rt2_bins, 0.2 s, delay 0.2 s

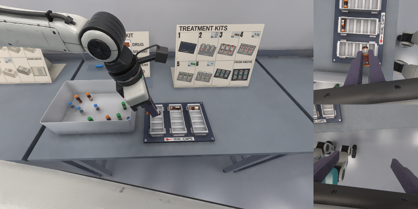R 290 -329 322, 0 0 -100, 0 -100 0, 128. L 377 65 146, 13 -28 -95, -92 -40 -1, 14. Base. Head 10 52. Camera 144 13 487, 60 11 -79, 17 -98 0

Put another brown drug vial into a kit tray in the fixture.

0 128 128 128 128 128 128 0 130 103 104 104 121 113 242 128 128 128 128 128
